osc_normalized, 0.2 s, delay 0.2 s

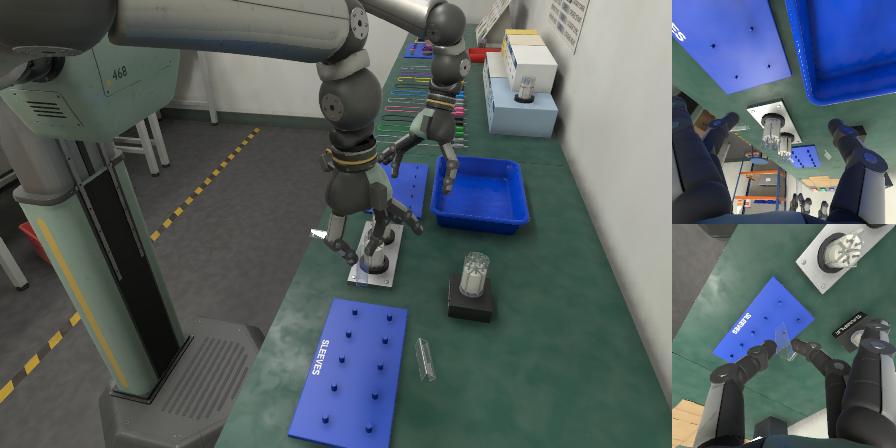R 566 -167 159, 6 0 -100, 66 75 4, 14, tips 0 -17 145, 23 94 136, 0 15 147, -23 96 135. L 630 165 106, -15 -34 -93, 92 -39 0, 105, tips 0 62 145, 23 -102 129, 0 -61 147, -23 -102 129. Base. Camera 664 -664 568, -21 79 -58, 97 24 -3

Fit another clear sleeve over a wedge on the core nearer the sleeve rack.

[0.013, 0.162, 0.002, -0.019, -0.003, -0.166, 1.00, 0.000, 0.000, 0.000, 0.000, 0.000, 0.000, 0.000, 0.000, 0.000, 0.000, 0.000, 0.000, 0.000, 0.002, 0.000, 0.000, 0.000, 0.000, -0.68, 0.000, 0.000, 0.000, 0.000, 0.000, 0.000, 0.000, 0.000, 0.000, 0.000, 0.000, 0.000, 0.000, 0.000, 0.000]
